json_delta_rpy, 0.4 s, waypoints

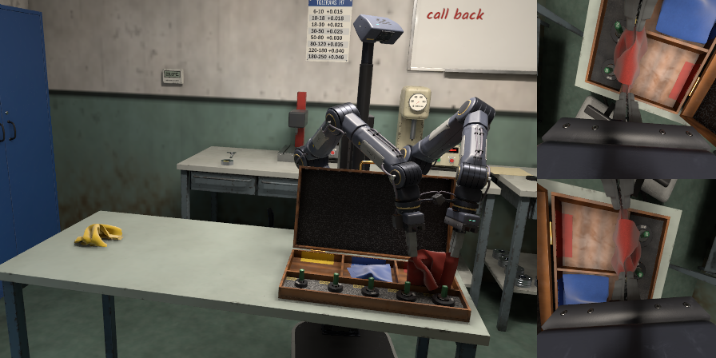R 600 77 138, 12 17 -98, 99 9 14, 2. L 592 197 139, 15 -15 -98, -99 -9 -14, 2. Base. Camera 1809 -288 636, -97 -4 -24, -5 100 3

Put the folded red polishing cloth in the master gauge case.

{"right": {"position": {"x": -103.4, "y": 14.4, "z": -55.9}, "rotation": {"roll": -1.1, "pitch": 10.3, "yaw": -10.2}, "grip": 0.00}, "left": {"position": {"x": -84.0, "y": 13.4, "z": -55.4}, "rotation": {"roll": -0.9, "pitch": 10.6, "yaw": -10.3}, "grip": 0.00}, "base": {"forward": 0.0, "left": 0.2, "turn_left": 0.0}}
